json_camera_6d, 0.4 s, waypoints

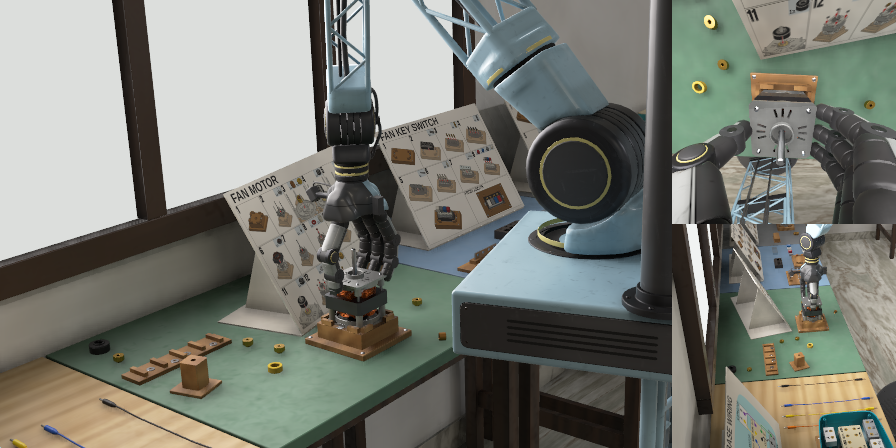R 36 89 1785, 5 96 29, 66 -25 71, 79, tips 0 -54 176, 30 47 178, 0 47 178, -30 47 178. Base. Camera 1524, -6 -96 -29
{"arm": {"position": [0.036, 0.089, 1.785], "rotation": [-0.749, -0.158, 0.643, 0.661, -0.245, 0.709], "gripper": 0.079, "thumb": [0.000, -0.054, 0.176], "index": [0.030, 0.047, 0.178], "middle": [0.000, 0.047, 0.178], "ring": [-0.030, 0.047, 0.178]}, "base": [0.000, 0.000, 0.000]}

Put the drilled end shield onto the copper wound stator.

{"arm": {"position": [0.037, 0.096, 1.787], "rotation": [-0.749, -0.159, 0.643, 0.661, -0.241, 0.711], "gripper": 0.064, "thumb": [0.000, -0.039, 0.174], "index": [0.030, 0.039, 0.177], "middle": [0.000, 0.038, 0.177], "ring": [-0.030, 0.038, 0.177]}, "base": [0.000, 0.000, 0.000]}
